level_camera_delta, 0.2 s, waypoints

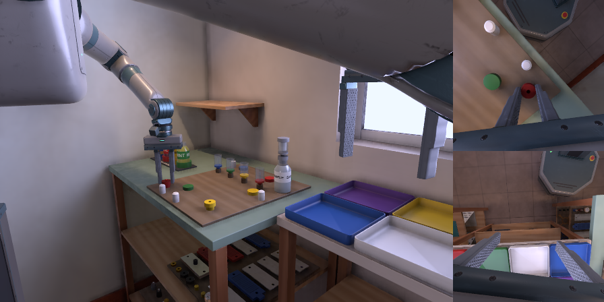R 242 122 441, 0 100 0, -43 0 90, 128. L -229 338 1000, 0 100 0, -100 0 -3, 33. Base. Camera 374, -1 23 97, 100 3 0

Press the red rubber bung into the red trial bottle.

R500500500500500500500 L499486506500500500496 B500500500
